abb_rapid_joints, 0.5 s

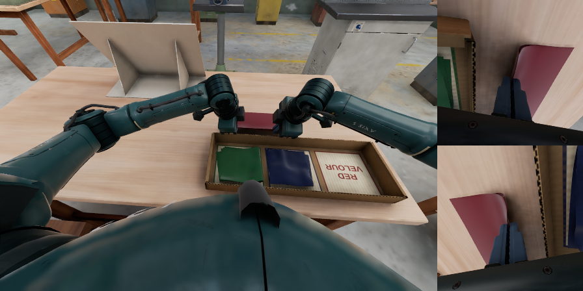R joints 70 37 -78 102 -122 76 149, 526 -115 26, 37 13 -92, -92 -7 -38, 2. L joints 62 24 -69 100 49 -83 -20, 511 30 28, 38 -19 -90, 92 6 38, 2. Torso joints 360. Base. Head 10 52. Camera 103 13 441, 61 11 -79, 17 -98 0
T_ROB_R: MoveAbsJ [69.9,37.1,-78.4,101.9,-121.9,75.8,149.0], vmax, fine, tool0;
T_ROB_R: g_MoveTo 2.3;
T_ROB_L: MoveAbsJ [61.5,24.1,-69.3,100.4,48.7,-83.0,-20.2], vmax, fine, tool0;
T_ROB_L: g_MoveTo 2.2;
Set_torso [360.3];
Set_base [0.0,0.0,0.0];
Set_head [10.0,52.0];

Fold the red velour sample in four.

T_ROB_R: MoveAbsJ [69.7,37.3,-78.4,102.7,-121.8,76.4,149.5], vmax, fine, tool0;
T_ROB_R: g_MoveTo 21.3;
T_ROB_L: MoveAbsJ [60.9,24.5,-69.4,101.5,48.2,-83.1,-19.5], vmax, fine, tool0;
T_ROB_L: g_MoveTo 21.2;
Set_base [0.0,0.1,0.0];
Set_head [9.9,51.9];
